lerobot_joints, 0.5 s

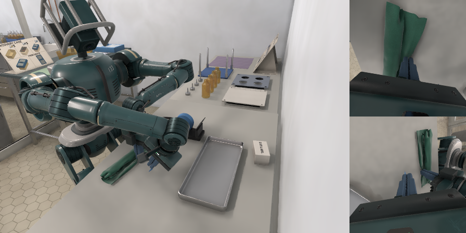R joints 104 6 -127 48 -35 104 116, 491 -98 953, -57 3 -82, -82 -11 57, 2. L joints 95 8 -99 101 93 -79 9, 368 -49 896, 0 -3 -100, 99 12 0, 2. Torso joints 352. Base. Camera 933 -485 1440, -57 67 -48, 77 63 -5
{"right_j1.pos": 104.0, "right_j2.pos": 6.2, "right_j3.pos": -127.4, "right_j4.pos": 48.0, "right_j5.pos": -34.7, "right_j6.pos": 103.7, "right_j7.pos": 116.4, "right_grip.pos": 1, "left_j1.pos": 94.8, "left_j2.pos": 8.3, "left_j3.pos": -98.9, "left_j4.pos": 101.0, "left_j5.pos": 92.9, "left_j6.pos": -79.3, "left_j7.pos": 9.3, "left_grip.pos": 2, "t1.pos": 352.0, "forward.pos": 0.0, "left.pos": 0.0, "turn_left.pos": 0.0}

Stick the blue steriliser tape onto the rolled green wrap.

{"right_j1.pos": 103.5, "right_j2.pos": 6.1, "right_j3.pos": -127.5, "right_j4.pos": 47.9, "right_j5.pos": -34.8, "right_j6.pos": 103.2, "right_j7.pos": 116.2, "right_grip.pos": 3, "left_j1.pos": 93.7, "left_j2.pos": 13.0, "left_j3.pos": -98.2, "left_j4.pos": 106.4, "left_j5.pos": 89.4, "left_j6.pos": -73.6, "left_j7.pos": 10.5, "left_grip.pos": 3, "t1.pos": 357.9, "forward.pos": 0.0, "left.pos": 0.0, "turn_left.pos": 0.0}
